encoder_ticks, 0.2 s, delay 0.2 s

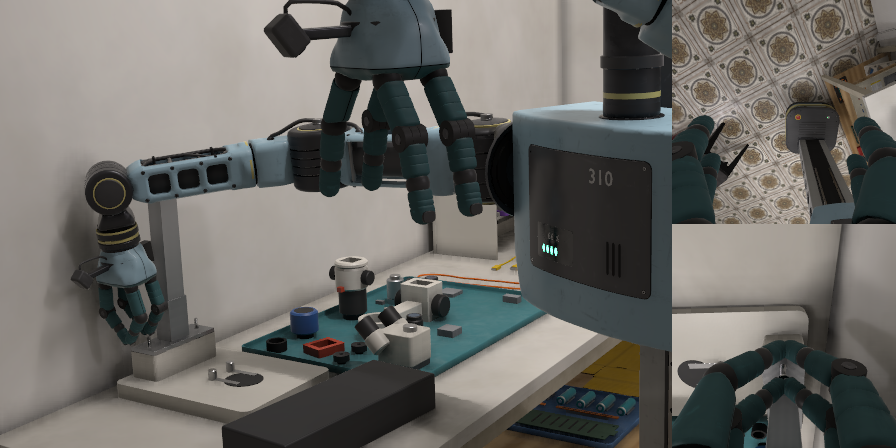R joints 87 72 -92 56 87 -91 49, 443 -609 98, -12 -6 -99, 44 -90 0, 0, tips 19 -4 130, 19 5 131, -19 5 130, -19 -5 130. L joints 133 34 -103 65 -62 115 -57, 494 237 430, 0 0 -100, 0 -100 0, 112, tips 19 66 131, 19 -66 131, -19 -66 131, -19 66 131. Torso joints 621. Base. Camera 887 901 567, -45 -87 -20, -88 47 -5
3036,2865,1002,2690,3034,1012,2604,0,19,-4,130,19,5,131,-19,5,130,-19,-5,130,3561,2431,874,2784,1344,3358,1402,112,19,66,131,19,-66,131,-19,-66,131,-19,66,131,621,0,0,2048

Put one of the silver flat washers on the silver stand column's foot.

3025,2859,1002,2683,3038,1023,2602,0,19,21,113,19,-32,101,-19,-31,102,-19,31,101,3561,2430,874,2783,1344,3358,1402,112,19,66,131,19,-66,131,-19,-66,131,-19,66,131,621,0,0,2048
